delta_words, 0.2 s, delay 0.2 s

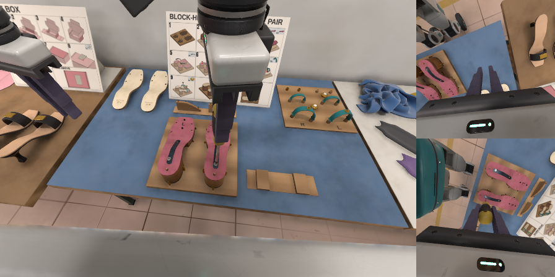R 22 230 188, 0 100 0, -9 0 100, 33. L -343 287 285, 0 100 0, -95 0 31, 19. Head 3 55. Camera 468, 0 82 57, 100 0 0

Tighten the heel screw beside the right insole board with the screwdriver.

R left 2 ccw 42 close 32 L right 0
